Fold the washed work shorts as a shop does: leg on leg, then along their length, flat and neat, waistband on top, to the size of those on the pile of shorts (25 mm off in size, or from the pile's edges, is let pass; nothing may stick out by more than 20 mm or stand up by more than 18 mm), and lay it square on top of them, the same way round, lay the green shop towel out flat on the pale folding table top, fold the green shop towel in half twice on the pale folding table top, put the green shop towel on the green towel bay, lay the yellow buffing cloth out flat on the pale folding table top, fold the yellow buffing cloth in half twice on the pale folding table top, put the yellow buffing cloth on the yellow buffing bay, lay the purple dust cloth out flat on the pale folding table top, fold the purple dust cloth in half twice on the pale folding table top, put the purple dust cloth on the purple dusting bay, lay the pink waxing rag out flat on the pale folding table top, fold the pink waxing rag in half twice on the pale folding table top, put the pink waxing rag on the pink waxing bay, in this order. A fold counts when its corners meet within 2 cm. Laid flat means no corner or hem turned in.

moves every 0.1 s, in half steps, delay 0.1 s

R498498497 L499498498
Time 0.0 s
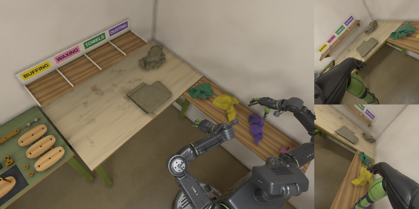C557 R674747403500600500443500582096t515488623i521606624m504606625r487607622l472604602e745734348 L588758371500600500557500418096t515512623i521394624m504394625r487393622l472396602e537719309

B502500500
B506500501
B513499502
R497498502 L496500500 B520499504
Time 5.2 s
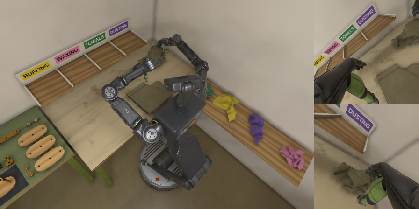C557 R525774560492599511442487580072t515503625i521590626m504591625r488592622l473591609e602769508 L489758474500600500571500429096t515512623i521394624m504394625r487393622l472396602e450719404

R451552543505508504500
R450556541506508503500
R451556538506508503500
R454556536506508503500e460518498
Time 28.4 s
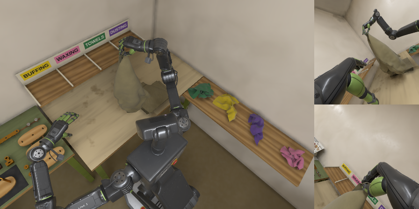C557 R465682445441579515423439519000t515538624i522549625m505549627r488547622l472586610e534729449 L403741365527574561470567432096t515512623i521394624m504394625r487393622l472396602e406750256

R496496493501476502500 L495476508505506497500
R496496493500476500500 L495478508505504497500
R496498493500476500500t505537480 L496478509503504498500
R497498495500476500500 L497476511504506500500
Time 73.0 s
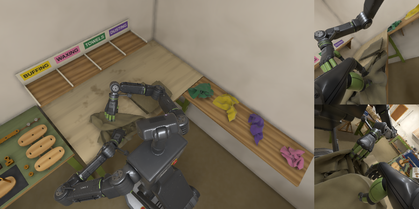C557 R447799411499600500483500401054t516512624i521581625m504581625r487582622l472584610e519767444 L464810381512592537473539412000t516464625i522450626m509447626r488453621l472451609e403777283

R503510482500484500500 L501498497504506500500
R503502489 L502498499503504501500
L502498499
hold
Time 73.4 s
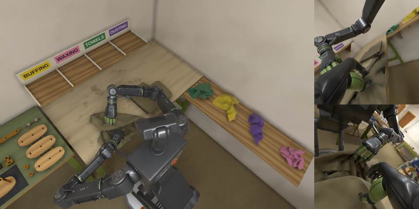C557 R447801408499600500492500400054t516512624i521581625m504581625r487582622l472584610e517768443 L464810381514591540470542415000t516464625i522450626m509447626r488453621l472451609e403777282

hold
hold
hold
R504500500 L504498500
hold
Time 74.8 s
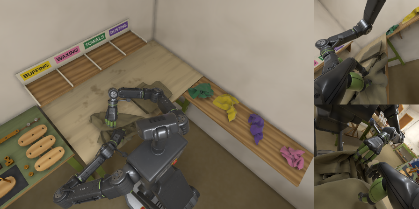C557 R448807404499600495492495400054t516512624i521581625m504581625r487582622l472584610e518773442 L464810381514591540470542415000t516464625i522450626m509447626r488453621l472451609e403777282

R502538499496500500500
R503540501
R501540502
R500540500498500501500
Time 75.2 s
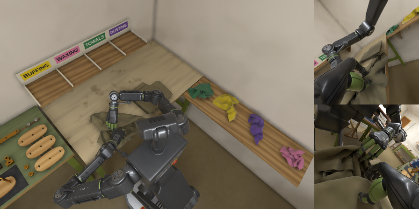C557 R448815404499600493492493401054t516512624i521581625m504581625r487582622l472584610e519776441 L464810381514591540470542415000t516464625i522450626m509447626r488453621l472451609e403777282

R502536499
R503532501
R504524502t499500500
R504520502t499500500
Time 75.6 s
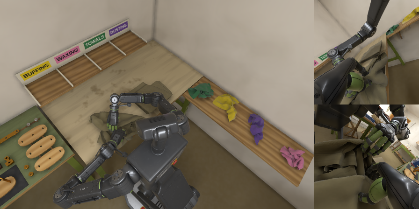C557 R448823404499600492492492401054t516512624i521581625m504581625r487582622l472584610e520780439 L464810381514591540470542415000t516464625i522450626m509447626r488453621l472451609e403777282

hold
R503504501
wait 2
Rt500505500i500495500m500495500r500495500l501497499
hold
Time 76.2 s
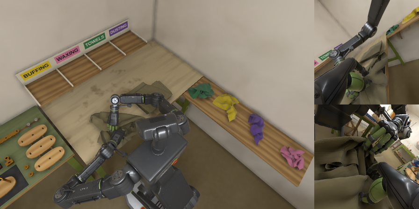C557 R448825405499600493492493401053t515513624i521581625m504581625r487582622l472584610e520781439 L464810381514591540470542415000t516464625i522450626m509447626r488453621l472451609e403777282

Ri500495500m500495500r500495500l500497500
Rt500504500i500496500m500495500r500495500l500495500
Ri500496500m500495500r500494500l500494500
Ri500496500m500495500r500494500
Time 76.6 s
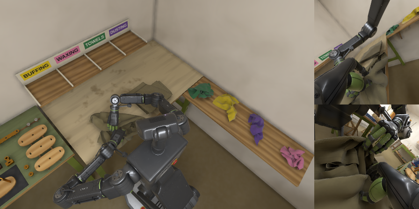C557 R448825405499600493492493401043t515517624i521575625m504575625r487576622l473580609e520781439 L464810381514591540470542415000t516464625i522450626m509447626r488453621l472451609e403777282

Rt500504500i500496500m500495500r500494500l500495500
Ri500496500m500495500r500494500l500495500
Rt500504500i500496500m500495500r500494500l500495500
Rt500505500i500496500m500495500r500494500l500495500
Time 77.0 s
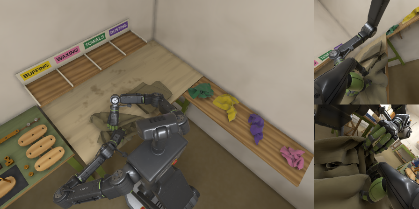C557 R448825405499600493492493401035t515519624i521571625m504569625r487568622l473572609e520781439 L464810381514591540470542415000t516464625i522450626m509447626r488453621l472451609e403777282

Ri500496500m500495500r500494500l500495500
Rt500505500i500496500m500495500r500494500l500495500
Rt500506500i500495500m500495500r500494500l500495500
Rt500507500i500495500m500495500r500494500l500495500
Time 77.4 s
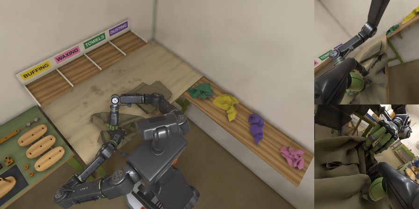C557 R448825405499600493492493401028t515522625i521567625m504564625r487560622l472566609e520781439 L464810381514591540470542415000t516464625i522450626m509447626r488453621l472451609e403777282

Rt500507500i500495500m500494500r500494499l500495500
Rt500508500i500494500m500494500r501493499l500495500
Rt500509499i500494499m500494499r501494500l500495500
Rt500505499i500493499m500493499r500495500l500495500
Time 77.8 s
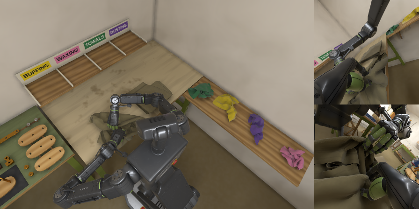C557 R448825405499600493492493401020t515525625i521562626m504558626r487553622l472560609e520781439 L464810381514591540470542415000t516464625i522450626m509447626r488453621l472451609e403777282

Ri500493499m500493499r500495500l500495500
Rm500493499l500495500
Ri500494500m500493499l500495500
Ri500494500l501495500
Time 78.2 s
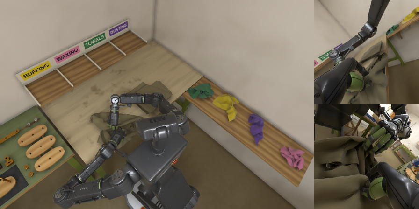C557 R448825405499600493492493401013t515526625i521557626m503553626r487548622l472554609e520781439 L464810381514591540470542415000t516464625i522450626m509447626r488453621l472451609e403777282

Ri500493499m501495499
Ri500492498
Rt501516497i499492497m501495498
Rt502530490i498485493m501492495
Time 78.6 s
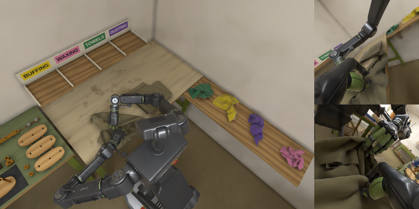C557 R448825405499600493492493401009t515526625i521552626m504549626r488547622l473549609e520781439 L464810381514591540470542415000t516464625i522450626m509447626r488453621l472451609e403777282

Rt505542481i498479489m501488493
Rt505541480i499478489m501487493
Rt505539481
Rt505539481
Rt505539480i498477489
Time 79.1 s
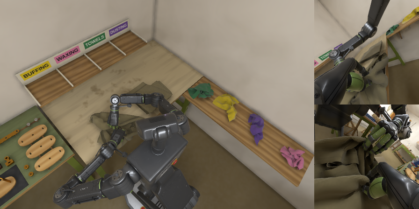C557 R448825405499600493492493401002t515533624i521551626m504549627r488547622l473549609e520781439 L464810381514591540470542415000t515464625i522450626m509447626r488453621l472451609e403777282

R503500501t505540480
R501492502
R500484504i497477488e497486506 L501496497
R501476506 L500496496
R502468508i497477488 L499496494
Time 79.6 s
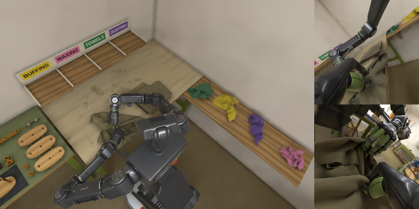C557 R448823405499600493493492401001t515533624i521550626m504550627r488547622l473549609e520780440 L464810381514591540470542415000t515464625i522450626m509447626r488453621l472451609e403777282

R502464511500502500500 L496494493
R501462513500504500500 L496492493
R498464517500504500500 L496490493
R497464523500504500500 L496490493
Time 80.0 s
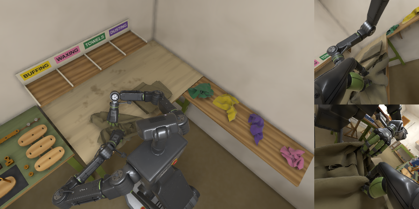C557 R448817407499600493491492401001t515533624i522550626m504550627r488547622l473549609e520777441 L463809380514591540470542415000t515463625i522450626m509447626r488453621l472451609e402775280

R495464526500506500500 L496488493
R494466529 L495486491
R494466534502504499500 L497484490
R495466538502504499500 L498484489t507459478
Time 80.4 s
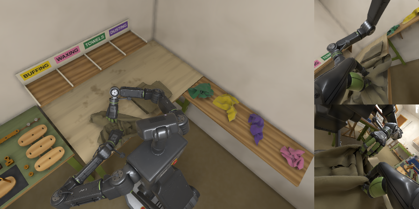C557 R447809412499600492488492401001t517536624i522555627m504550627r488547622l473549609e519772443 L460806380514590541469543415000t513462625i522450626m509445627r488453621l472451609e402772278

R495470538501506502500i496470486 L498484489
R494474536 L499484487
R494480534503504501500t499533482 L502486487
R496484525 L501488490
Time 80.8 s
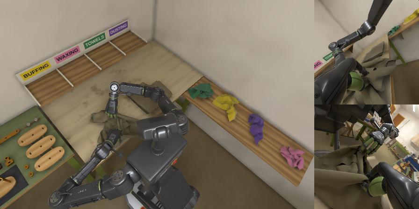C557 R445804418499600492485492402000t522540623i522559628m504550627r488547622l473549609e519770443 L459804379514590541469543415000t508458623i522451625m511441628r487452622l472451609e401770277

R499488510
hold
hold
hold
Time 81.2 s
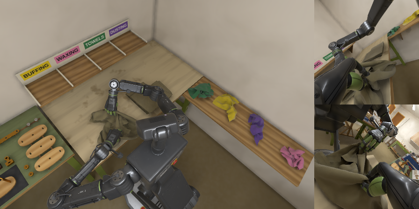C557 R445802421499600493484493402000t521539623i522556627m504550627r488547622l473549609e518768443 L459802378514591540469542415000t508457623i522451625m511442628r487452622l472451609e401768276

hold
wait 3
R504490507500504500500 L495488496
R505480516498508501500 L487478494498502501500e495464491
R504472526497512502500 L478468490496502500500
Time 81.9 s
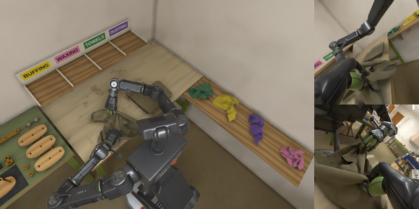C557 R445801422499600493482493402000t521539623i522556627m504550627r488547622l473549609e518768443 L458801377514591540469542415000t508457623i522451625m511442628r487452622l472451609e401767275

R502466531497516502500 L469464490496502500500
R501462534497518499500 L461462488497502502500
R504456535497520499500 L458460488495504503500
R510456533497520502500 L454458490494504501500
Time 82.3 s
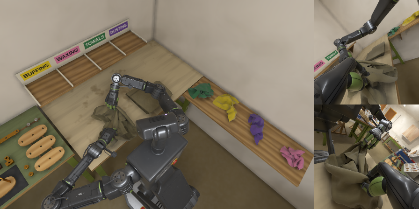C557 R445794429498600491470490405000t521539623i522556627m504550627r488547622l473549609e521765445 L450794375514592537467539414000t508457623i522451625m511442628r487451622l472451609e400757271

R515456533497520502500 L455458491494502501500
R517460532497520502500e527480514 L456458493494502501500
R516458530497522502500 L456458493494504501500
R519458524498520501500 L456458493494504501500
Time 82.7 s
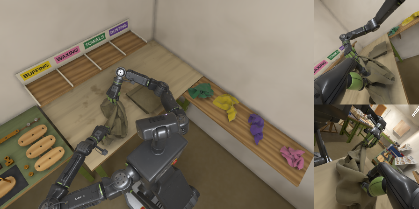C557 R447786435494599488457487411000t521540623i522557627m504550627r488547622l473549609e526762448 L440785374514593533465536413000t507457623i522451625m511442628r487452622l472451609e402749266

R521458520498520501500 L455460491495504503500t513465480
R522458522497520502500 L454462492495502503500t514467481
R520456523498520504500 L451462492492502502500
R523458524499518503500 L450462494492504502500t516475485i497515491
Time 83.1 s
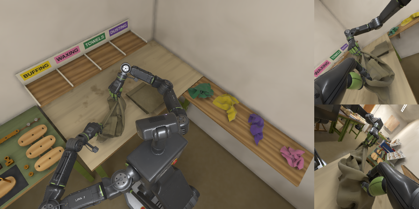C557 R450777438491599486444484419000t523541623i521559628m504549627r488547622l473549609e532759450 L430777373513594530462533414000t502447618i521458622m512438629r487453622l472451609e402747265

R523462524498518501500 L449460493t516478487m493523490
R522464522498520501500t495529483 L449462495495502503500
R522462522498520501500m501493495 L447462496493502504500t517480489i498512493
R526464520498518501500t493524486 L448464498493500504500m497527488
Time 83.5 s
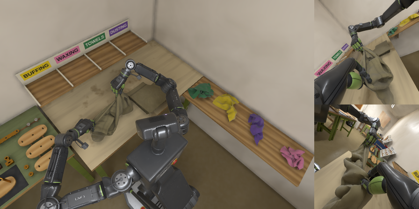C557 R453769441487598486433481428000t528549620i521562628m505539621r488547622l473549609e538757452 L420768374513595527458530414000t501443616i520462620m508434630r487452622l472451609e401745268

R523468507498514501500t493523486 L457466502494500501500
R516474500498512501500i497466485m500498499 L468474505
R509480499498508501500 L477480504498502501500
R506488499 L488488503499500503500
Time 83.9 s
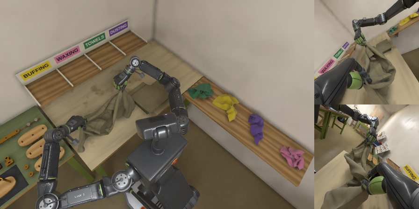C557 R457763443485598486426480436000t528549620i521560628m505539621r488547622l473549609e544755453 L411763374513596523457526414000t500443616i520462620m503435630r487453621l472451609e400744272

R503494498
hold
hold
hold
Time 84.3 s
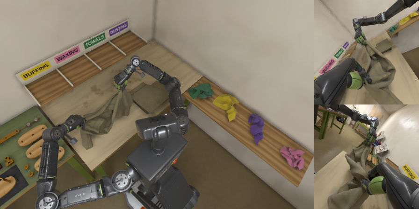C557 R457762443485598486426479436000t528548620i521559628m505539621r488547622l473549609e544755453 L410762375512597523457526413000t500443616i520462620m503435630r487453621l472451609e399743273

hold
hold
hold
hold
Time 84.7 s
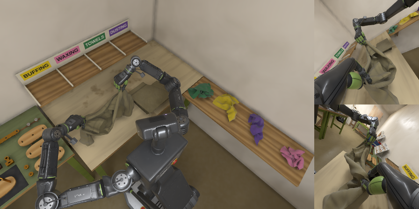C557 R457762443485598486426479436000t528548620i521559628m505539621r488547622l473549609e544755453 L410762375512597523457526413000t500443616i520462620m503435630r487453621l472451609e399743273

hold
hold
hold
hold
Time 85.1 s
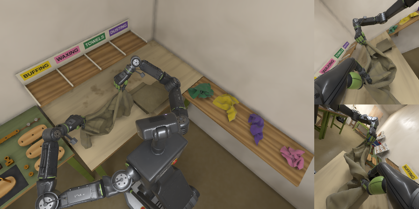C557 R457762443485598486426479436000t528548620i521559628m505539621r488547622l473549609e544755453 L410762375512597523457526413000t500443616i520462620m503435630r487453621l472451609e399743273

hold
hold
hold
hold
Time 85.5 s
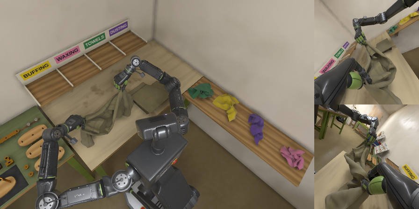C557 R457762443485598486426479436000t528548620i521559628m505539621r488547622l473549609e544755453 L410762375512597523457526413000t500443616i520462620m503435630r487453621l472451609e399743273

hold
hold
hold
hold
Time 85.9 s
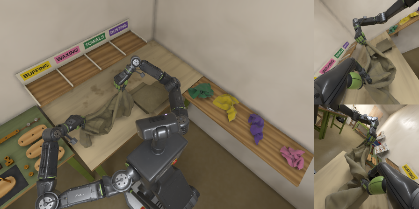C557 R457762443485598486426479436000t528548620i521559628m505539621r488547622l473549609e544755453 L410762375512597523457526413000t500443616i520462620m503435630r487453621l472451609e399743273

hold
hold
hold
hold
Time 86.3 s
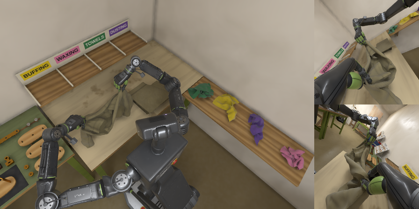C557 R457762443485598486426479436000t528548620i521559628m505539621r488547622l473549609e544755453 L410762375512597523457526413000t500443616i520462620m503435630r487453621l472451609e399743273

hold
hold
hold
hold
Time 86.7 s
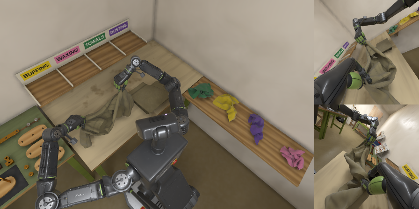C557 R457762443485598486426479436000t528548620i521559628m505539621r488547622l473549609e544755453 L410762375512597523457526413000t500443616i520462620m503435630r487453621l472451609e399743273

hold
hold
hold
hold
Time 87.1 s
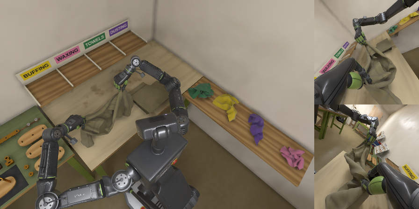C557 R457762443485598486426479436000t528548620i521559628m505539621r488547622l473549609e544755453 L410762375512597523457526413000t500443616i520462620m503435630r487453621l472451609e399743273

hold
hold
hold
hold
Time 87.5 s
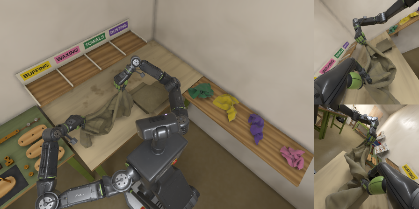C557 R457762443485598486426479436000t528548620i521559628m505539621r488547622l473549609e544755453 L410762375512597523457526413000t500443616i520462620m503435630r487453621l472451609e399743273

hold
hold
hold
hold
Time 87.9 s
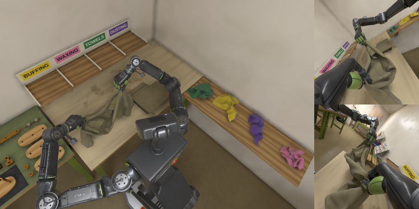C557 R457762443485598486426479436000t528548620i521559628m505539621r488547622l473549609e544755453 L410762375512597523457526413000t500443616i520462620m503435630r487453621l472451609e399743273

hold
hold
hold
hold
hold
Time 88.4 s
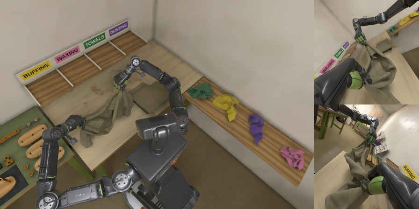C557 R457762443485598486426479436000t528548620i521559628m505539621r488547622l473549609e544755453 L410762375512597523457526413000t500443616i520462620m503435630r487453621l472451609e399743273

hold
hold
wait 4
R499490505501502502500 L493492504
R495484512 L482486513500502500500
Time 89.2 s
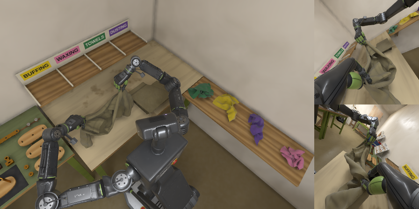C557 R457762443485598486426479436000t528548620i521559628m505539621r488547622l473549609e544755453 L410762375512597523457526413000t500443616i520462620m503435630r487453621l472451609e399743273

R491478519500504500500 L471478514e495486526
R487474526498504501500e481476499 L462474515
R487468529498504501500 L456468516501502502500
R486462527501506502500 L454462520
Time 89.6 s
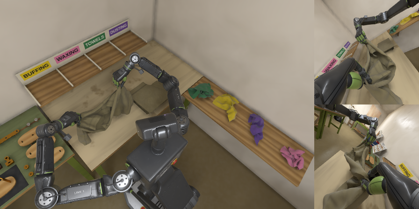C557 R454757448483598486424478438000t528548620i521559628m505539621r488547622l473549609e541752453 L402757378512597522456526414000t500443616i520462620m503435631r487453621l472451609e398741277

R485466530501506502500 L450464522
R485464534499506503500 L449462523500502500500
R487466533 L447462524
R487464533501506502500 L448462526501502502500
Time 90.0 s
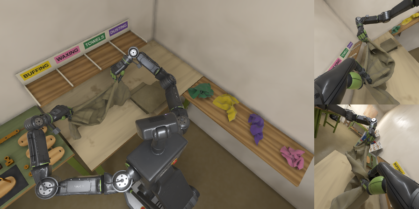C557 R450750456482597486422477442000t528548620i521559628m505539621r488547622l473549609e534745452 L390749384513597522454526415000t500443616i520462620m503435631r487453621l472451609e397737291

R484464532501506502500 L445464525
R484466532501506502500 L444466524
R488470528500506500500 L451468519501500502500
R492474526 L458472515501500502500
